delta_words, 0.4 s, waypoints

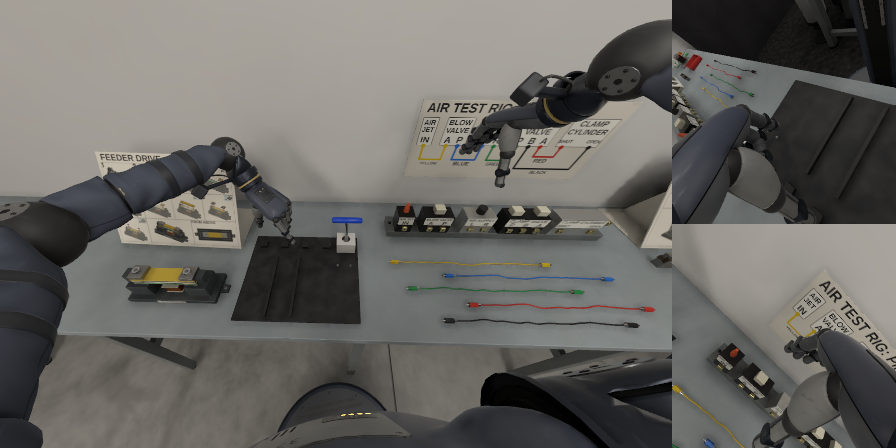R 301 263 399, 0 100 0, -18 0 98, 96, tips 15 -12 123, 21 106 124, 4 106 125, -13 107 122, -28 104 102. L -161 466 383, 0 100 0, -86 0 51, 72, tips 15 12 123, 15 -106 124, 6 -44 74, -10 -40 66, -22 -39 60. Base. Camera 620, 0 75 66, 100 0 0

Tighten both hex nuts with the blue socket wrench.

R right 0t500500500 L right 154 up 22 away 57 tipaway 1 ccw 25 close 1t500500500i500500500m500500500r500500500l500500499 B500500500
